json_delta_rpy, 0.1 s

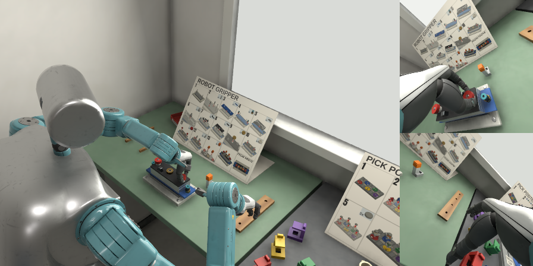R 489 -256 108, 0 0 -100, 100 0 0, 96, tips 15 -12 123, 21 106 124, 4 106 125. L 505 34 92, 0 0 -100, -91 -41 0, 8, tips 17 -30 123, 16 -63 125, 7 -43 71. Base. Camera -133 -734 970, 56 60 -57, 75 -67 3

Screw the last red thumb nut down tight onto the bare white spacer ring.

{"left": {"rotation": {"roll": 0.0, "pitch": -0.1, "yaw": -5.5}, "grip": 0.00}}
